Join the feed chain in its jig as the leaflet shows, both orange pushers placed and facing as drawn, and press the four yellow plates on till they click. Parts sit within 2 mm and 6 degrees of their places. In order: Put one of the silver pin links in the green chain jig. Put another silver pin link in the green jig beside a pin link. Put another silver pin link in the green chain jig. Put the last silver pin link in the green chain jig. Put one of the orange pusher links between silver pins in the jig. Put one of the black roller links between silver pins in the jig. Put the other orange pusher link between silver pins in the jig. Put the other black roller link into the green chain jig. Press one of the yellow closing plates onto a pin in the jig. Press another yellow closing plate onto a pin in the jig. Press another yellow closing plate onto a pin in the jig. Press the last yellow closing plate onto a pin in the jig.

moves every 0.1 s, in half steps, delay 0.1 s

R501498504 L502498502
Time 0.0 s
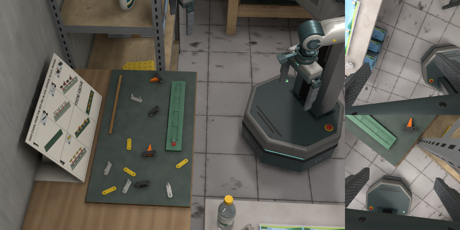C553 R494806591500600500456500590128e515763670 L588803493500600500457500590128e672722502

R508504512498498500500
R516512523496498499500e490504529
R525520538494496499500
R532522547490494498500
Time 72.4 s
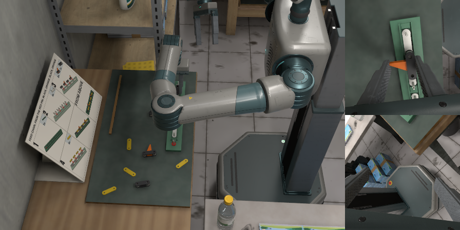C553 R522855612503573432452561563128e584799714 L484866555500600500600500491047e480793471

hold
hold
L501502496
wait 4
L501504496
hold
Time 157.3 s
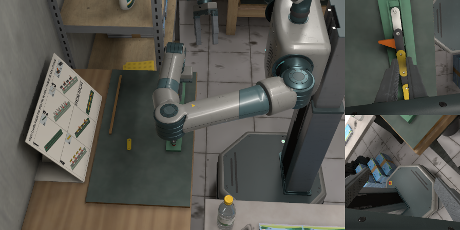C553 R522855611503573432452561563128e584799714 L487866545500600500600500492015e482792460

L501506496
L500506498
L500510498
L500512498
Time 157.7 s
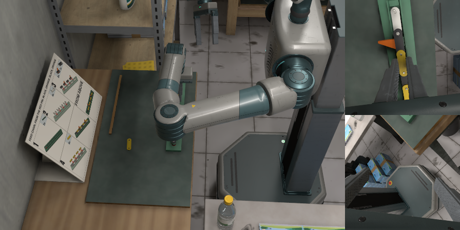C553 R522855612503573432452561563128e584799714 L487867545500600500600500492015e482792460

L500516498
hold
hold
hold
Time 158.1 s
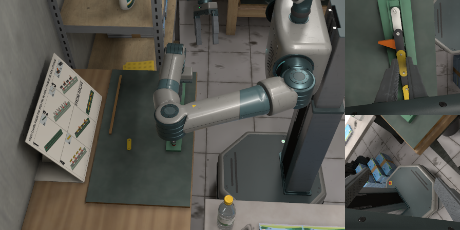C553 R522854611503573432452561563128e583799714 L487867545500600500600500492015e482793460

L503512496
L503506494
L503502494
L503500494
L503498496
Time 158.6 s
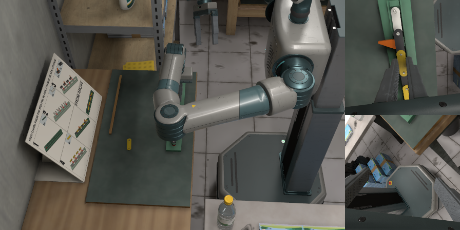C553 R522855612503573432452561563128e583800714 L487867545500600500600500492015e482793460

L503496496
hold
L502494498
hold
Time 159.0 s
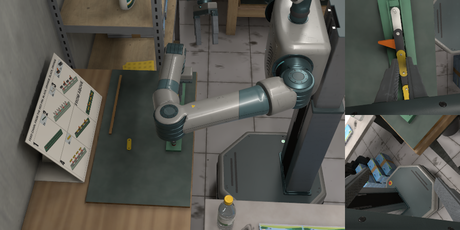C553 R522855612503573432452561563128e584799714 L487867545500600500600500492015e482792460

hold
hold
L500498498
hold
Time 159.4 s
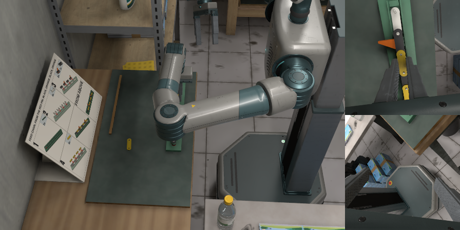C553 R522855611503573432452561563128e584799714 L487867545500600500600499492015e482792460

L502500498
hold
hold
hold
L502498498500500500517
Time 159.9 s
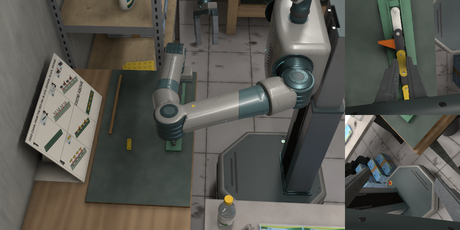C553 R522855611503573432452561563128e584799714 L487867545500600500600500492015e482792460

hold
hold
hold
L501500496
hold
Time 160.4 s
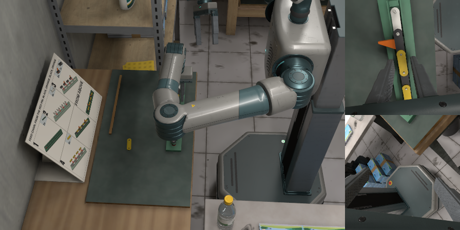C553 R522855611503573432452561563128e584799714 L487867545500600500600499492032e482792460

hold
L502498498
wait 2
L502492498
L500484498
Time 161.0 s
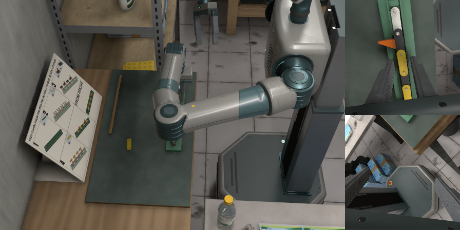C553 R522855611503573432452561563128e584799714 L487867545501600499600499492032e482792460

L496470491
L485462481
L465466459
L444480440500498500500
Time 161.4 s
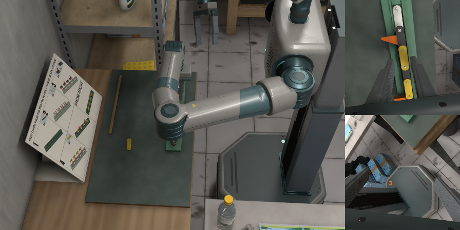C553 R522855612503573432452561563128e584799714 L484861542500600500600500492032e483789457

L429492425500496500500
L421496422
L422498420500496500500e524498441
L424498418500496502500e526494442
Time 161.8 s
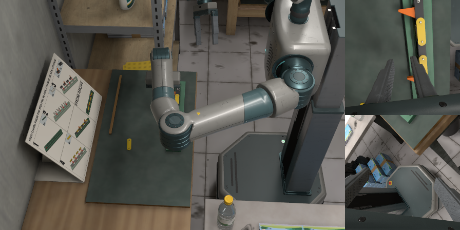C553 R522855611503573432452561563128e584799714 L473861531501600500600499494032e486789449

L424498418500494502500
L424496420
L423496422500496500500
L425496422500496502500
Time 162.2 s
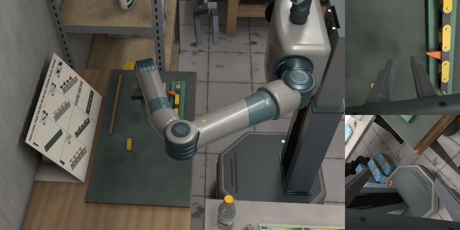C553 R522855611503573432452561563128e584800714 L459860517501600500600499496032e490788439

L426498420500496502500
L426500418500496502500
L428508419500494502500e509502483
L432518428
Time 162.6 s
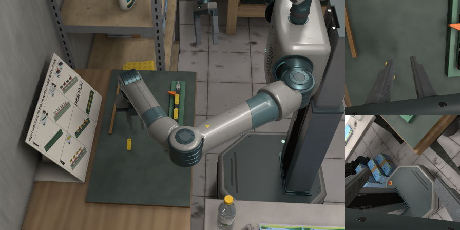C553 R522855611503573432452561563128e584800714 L446860504501600500600499499032e493789434

L455534450
L476548477
L493546493
L500534498
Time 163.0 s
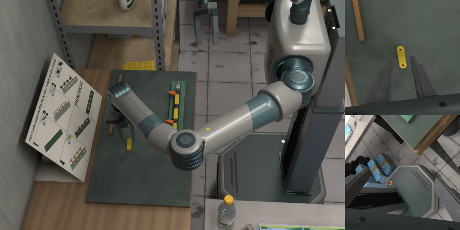C553 R522855611503573432452561563128e584799714 L438867496501600500600499501032e494791432

L502518498
hold
hold
hold
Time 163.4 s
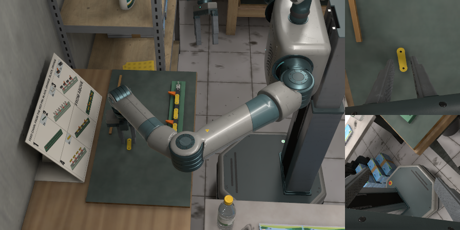C553 R522855611503573432452561563128e584799714 L438870496500600500600500501032e494793432

L500504498
L500512498
L500518498
L500518500
L500516500
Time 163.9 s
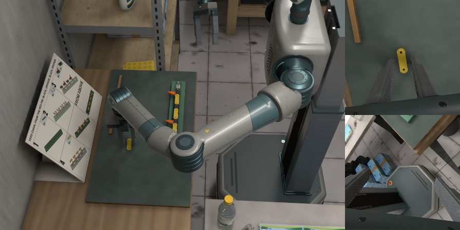C553 R522855611503573432452561563128e584799714 L438872496500600500600500501032e494794432

L500514498
L500512498
hold
hold
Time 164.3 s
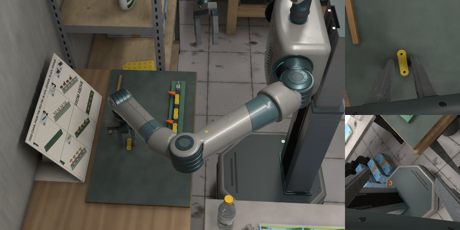C553 R522855611503573432452561563128e584799714 L438875496500600500600500501032e494796433

hold
L502500498500500500468
hold
hold
hold
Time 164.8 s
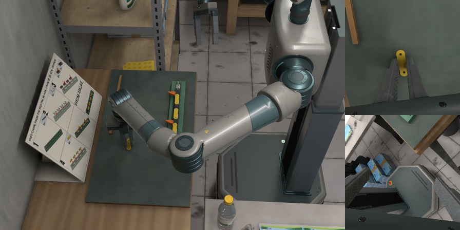C553 R522854611503573432452561563128e584799714 L438875496500600500600500501015e494796433

hold
hold
L502492498
L502482498
L502466498
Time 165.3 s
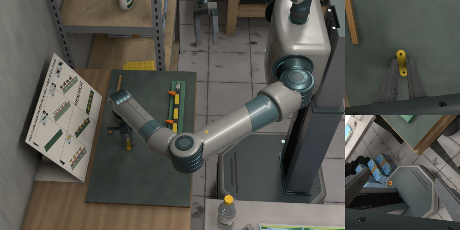C553 R522855611503573432452561563128e584800714 L438875496500600500600500501015e494796433

L502450500
L505432505e498462502
L513422515
L530432536500502500500
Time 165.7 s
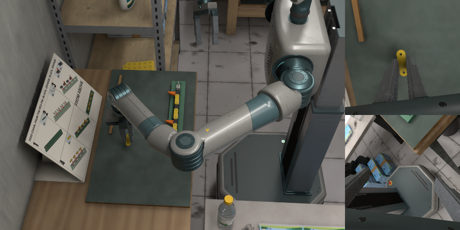C553 R522854611503573432452561563128e584799714 L438866496500600500600500501015e494793432

L548456558500504498500
L560480571500504498500
L564494571500504498500
L563498573500504500500
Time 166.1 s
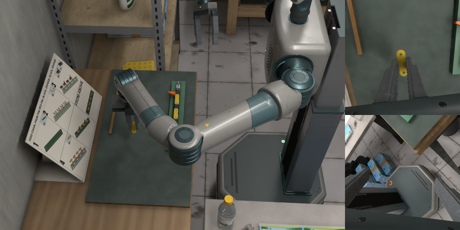C553 R522855611503573432452561563128e584799714 L446859506500600500600500499015e493788435

L565500574500506500500e481498537
L562498579e477498544
Re494498499 L562500581502504498500e476496550
L560502581502504498500
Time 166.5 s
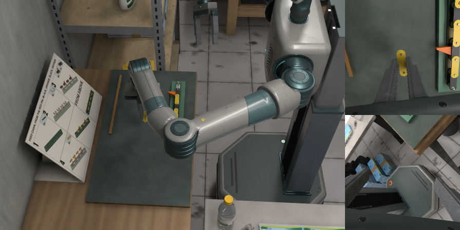C553 R522854611503573432452561563128e584799714 L456859520500600499600500496015e490787440

L560502579
L562498577500506500500
L563494575
L561494575500506500500
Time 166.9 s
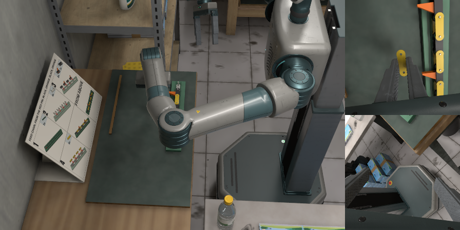C553 R522855611503573432452561563128e584799714 L467859534500600499600500493015e486787450

L557496576
L556498578502504498500
L556500580502504498500e482502574
Re498510500 L558500580e482498582
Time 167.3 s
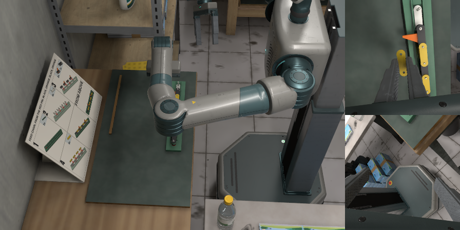C553 R522855612503573432452561563128e584799714 L476859547500600500600500491015e482787461

L559500577
L553508565
L541514549
L527520528
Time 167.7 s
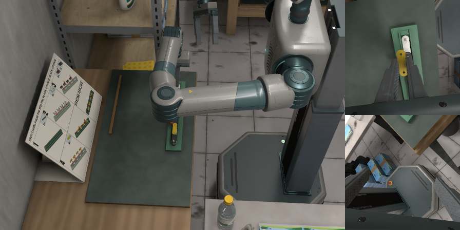C553 R522855612503573432452561563128e584800714 L486860560500600500599500490015e480787474

L516520511
L506516501
L504512499
L502506498
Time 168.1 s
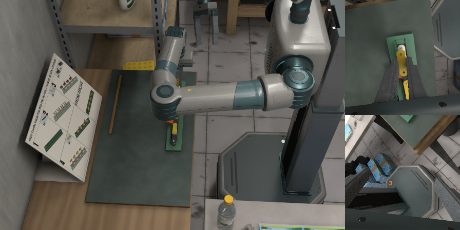C553 R522855611503573432452561563128e583800714 L488863563501600500599499490015e479790478

L502504498
L502502498
L502502498
hold
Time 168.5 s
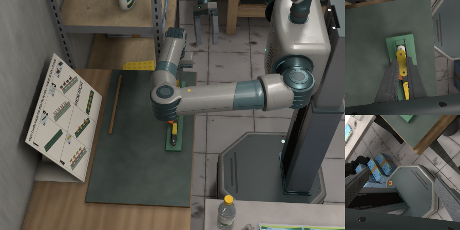C553 R522855612503573432452561563128e584800714 L488865563501600500599499490015e479791479

L500500498
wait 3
L502498498
L504498499
hold
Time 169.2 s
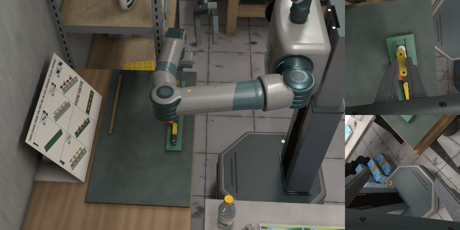C553 R522855611503573432452561563128e584800714 L488865563501600500599499490015e479791479

L504500499
L502502498
L502504498
L502504498
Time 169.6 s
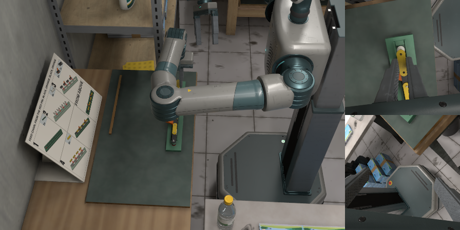C553 R522855611503573432452561563128e584800714 L488865563501600500599499490015e479791479

L500504498
hold
hold
hold
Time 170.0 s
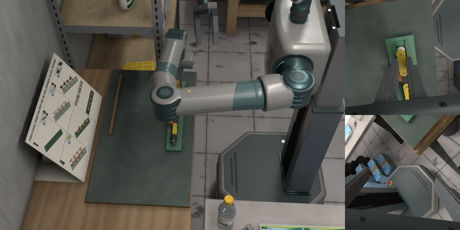C553 R522855612503573432452561563128e584800714 L488866563501600500599499490015e479792479

L502498498
hold
hold
L502500498
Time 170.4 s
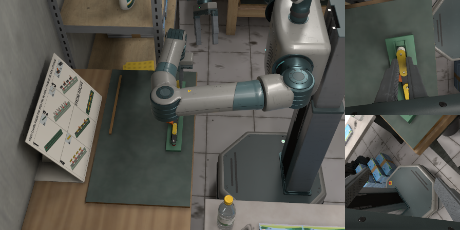C553 R522855611503573432452561563128e584800714 L488866563501600500599499490015e479792479

L502502498
L502506498
L502508498
L502508498
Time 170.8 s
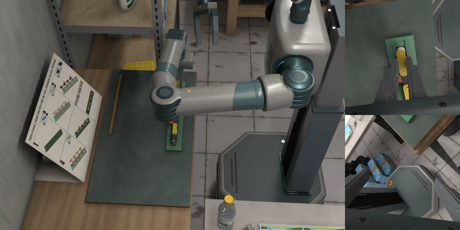C553 R522855611503573432452561563128e584800714 L488867563501600500599499490015e479792479

L502510498
L503512496
L503514496
hold
L503514496498500500500
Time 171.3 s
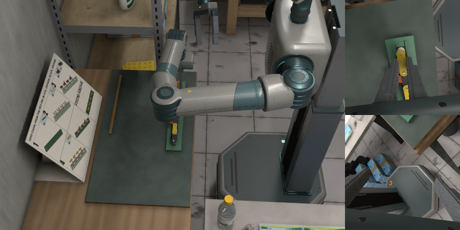C553 R522855611503573432452561563128e583800714 L488867563500600501599500490015e479793479

hold
hold
L503508496
L503504496
L502500498
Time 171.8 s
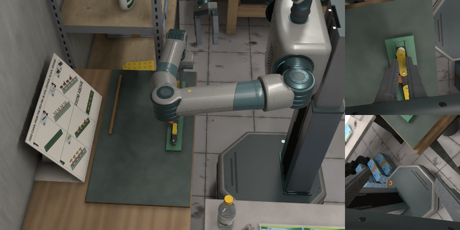C553 R522855611503573432452561563128e583800714 L488867563500600500599500490015e479792479

L502496498
hold
L502494498
hold
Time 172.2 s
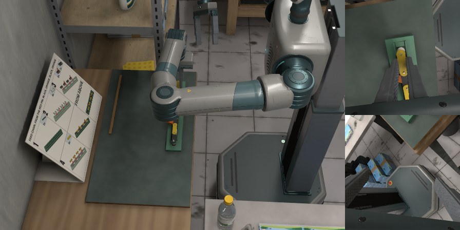C553 R522855611503573432452561563128e584800714 L488867564500600500599499490015e479792479

L502492498
hold
hold
hold
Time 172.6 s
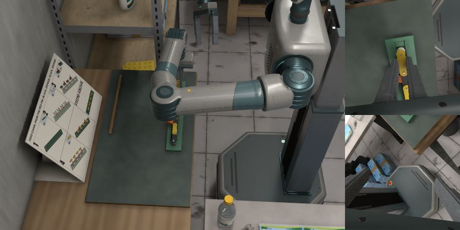C553 R522854611503573432452561563128e584800714 L488866564500600500599500490015e479792479

L502500498
L500504498
hold
L501504496
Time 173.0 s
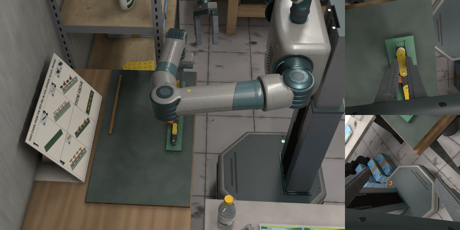C553 R522855612503573432452561563128e584800714 L488867564500600500599500490015e479792479

hold
hold
hold
L501500496500500500517
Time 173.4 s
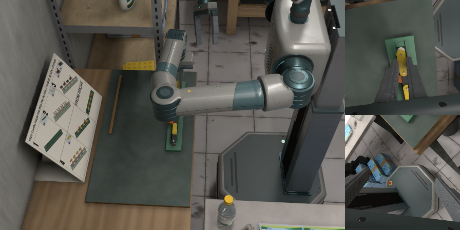C553 R522855612503573432452561563128e584800714 L488867564500600500599500490015e479793479

hold
hold
hold
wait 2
L502490498
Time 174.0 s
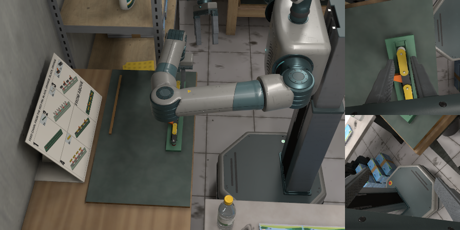C553 R522855611503573432452561563128e584800714 L488867563501600500599499490032e479793479

L504480499
L504460499
L503442496
L499420484
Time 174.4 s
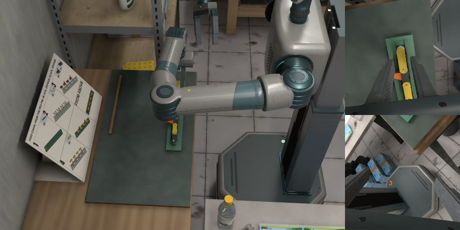C553 R522855611503573432452561563128e584800714 L488862563500600500599500490032e479789479

L498408467500498500520
L498408445e510436449
L500416427500500500522e515442434
L500422414
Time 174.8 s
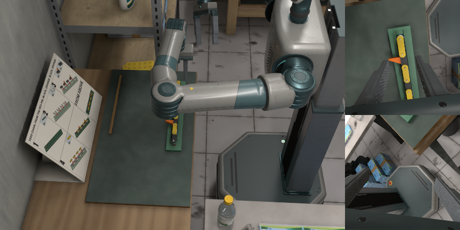C553 R522855612503573432452561563128e584800714 L488847556500600500600500491071e481779471

L503424411500500500518
L503424411
L505424409498498500519
L505424411
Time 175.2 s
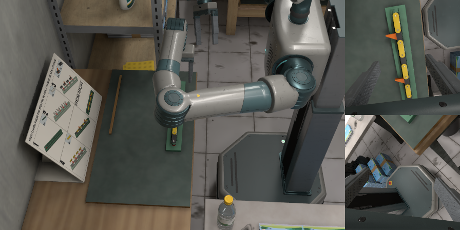C553 R522855611503573432452561563128e584800714 L488834541500600501600500491108e485772456

L505424411498500500520
L503426411
L501428409
L501430411
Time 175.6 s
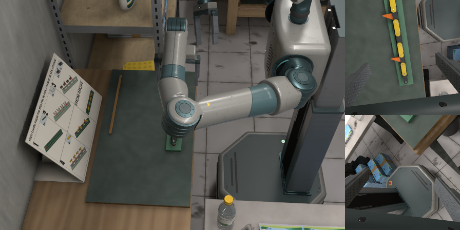C553 R522855611503573432452561563128e584800714 L488822527500600500600500491128e490767445

L500430414
L500436425498498498500e542474441
L502446437
L503462454
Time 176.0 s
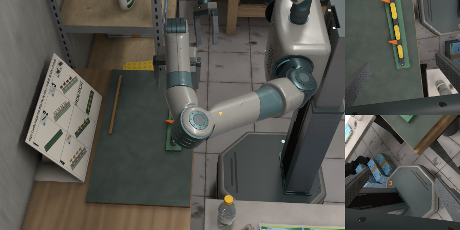C553 R522855611503573432452561563128e584800714 L488811513500600500600500491128e498763432

L502476470500500500500
L501486484
hold
hold
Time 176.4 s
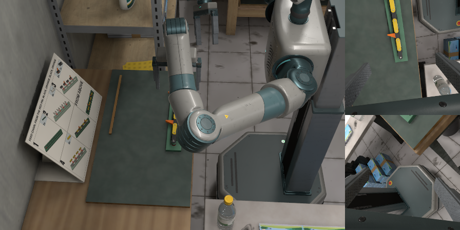C553 R522855611503573432452561563128e584800714 L488807509501600500600499491128e502761428

hold
L502500498
hold
hold
